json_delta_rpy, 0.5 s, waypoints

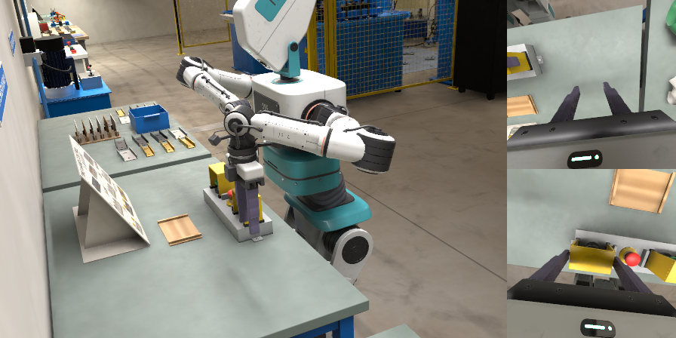R 276 123 967, 0 0 -100, 2 -100 0, 108. L 361 380 1018, 0 0 -100, -2 100 0, 59. Base. Camera 715 1454 1606, -31 -88 -37, -93 36 -8

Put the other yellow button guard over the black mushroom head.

{"right": {"position": {"x": 0.7, "y": -49.7, "z": 65.9}, "rotation": {"roll": 0.1, "pitch": 0.0, "yaw": 0.0}}, "left": {"position": {"x": 0.1, "y": 0.1, "z": 0.2}}}
